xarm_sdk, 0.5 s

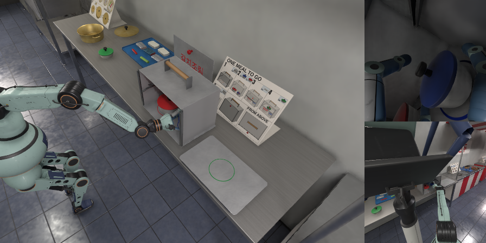R 716 -480 76, 96 -27 2, 2 -1 -100, 109, tips 0 -36 146, 65 38 147, -67 39 147. Base. Camera 197 -1131 938, 40 55 -73, 81 -59 1
arm.set_servo_cartesian([715.5, -479.8, 76.0, -89.0, -0.3, -105.7])
arm.set_gripper_position(655)
arm.move_thumb(0.0, -35.7, 146.4)
arm.move_index(64.6, 37.7, 147.0)
arm.move_middle(-67.4, 38.6, 147.2)
base.move(0.0, 0.0, 0.0)

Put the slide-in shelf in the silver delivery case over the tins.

arm.set_servo_cartesian([701.2, -475.4, 75.5, -89.0, -0.3, -105.7])
arm.set_gripper_position(658)
arm.move_thumb(0.0, -35.4, 146.7)
arm.move_index(64.7, 37.9, 147.0)
arm.move_middle(-67.8, 39.2, 147.3)
base.move(0.1, -0.1, 0.0)
